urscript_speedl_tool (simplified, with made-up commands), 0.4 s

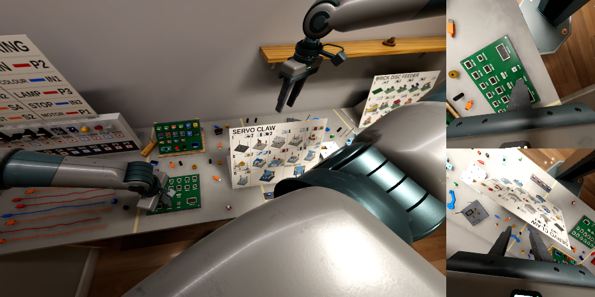R 235 364 465, 0 100 0, -84 0 -55, 50. L -236 644 183, 1 100 0, -19 0 -98, 0. Base. Head -33 54. Camera 698, 0 81 59, 100 0 0

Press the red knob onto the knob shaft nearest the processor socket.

right: speedl(in_tool([0.000, 0.000, 0.000, 0.00, 0.00, 0.00]), a=5)
right: rq_move(156)
left: speedl(in_tool([0.007, -0.002, 0.000, 0.00, 0.00, 0.00]), a=5)
left: rq_move(255)
set_base([0.000, 0.000, 0.000])
set_head([0.00, 0.00])
